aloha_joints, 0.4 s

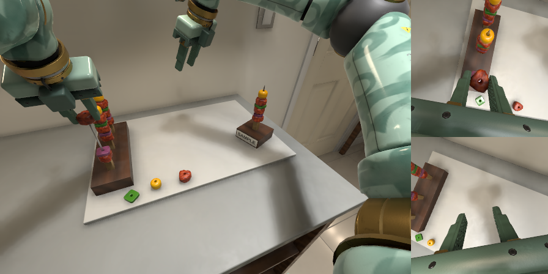R joints 141 47 -112 75 -98 92 -22, 645 -326 250, 40 15 -90, 34 -94 0, 44. L joints 108 2 -63 79 112 -130 -80, 587 -43 210, 42 -12 -90, -27 -96 0, 29. Torso joints 216. Base. Head -37 39. Camera 190 -52 401, 62 -47 -62, -61 -80 0
[1.876, 0.034, -1.104, 1.380, 1.959, -2.262, -1.388, 0.26, 2.456, 0.823, -1.946, 1.307, -1.711, 1.612, -0.380, 0.40, 0.216, 0.000, 0.000, 0.000, -0.651, 0.673]

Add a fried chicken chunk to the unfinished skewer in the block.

[1.754, 0.062, -1.135, 1.466, 1.831, -2.194, -1.401, 0.22, 2.457, 0.823, -1.946, 1.307, -1.711, 1.612, -0.380, 0.40, 0.216, 0.000, 0.000, 0.000, -0.650, 0.673]
